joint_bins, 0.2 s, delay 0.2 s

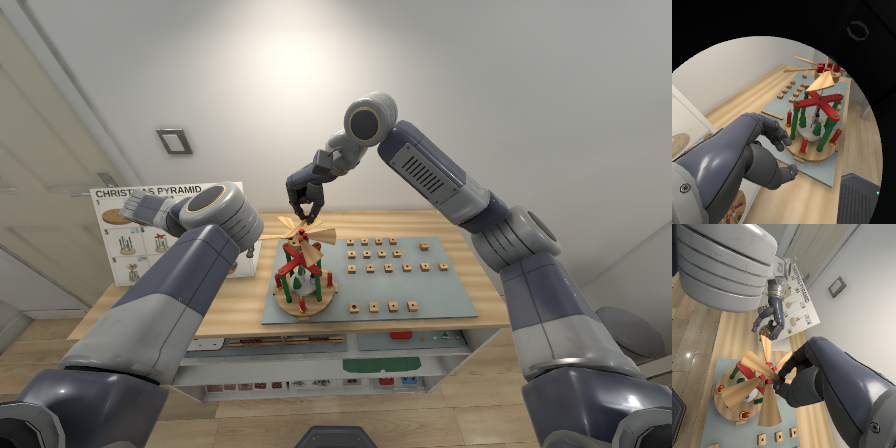R joints 12 89 -57 78 85 -85 2, 489 66 304, -8 3 -100, 44 90 -1, 0, tips 17 38 123, 16 58 125, 7 45 62, -10 43 56, -22 42 51. L joints -3 93 108 64 -69 -116 -87, 497 256 152, -43 -44 -79, -72 70 0, 28, tips 15 -25 125, 24 -69 125, 7 -68 126, -10 -40 66, -22 -39 60. Torso joints 629. Base. Camera 119 2 617, 74 0 -67, 1 -100 0

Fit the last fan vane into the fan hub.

123 126 124 129 123 130 135 0 128 128 128 128 128 128 128 128 128 128 128 128 128 128 128 128 128 128 128 128 128 128 76 128 128 128 128 128 128 128 128 128 128 128 128 128 128 128 128 128 128 128
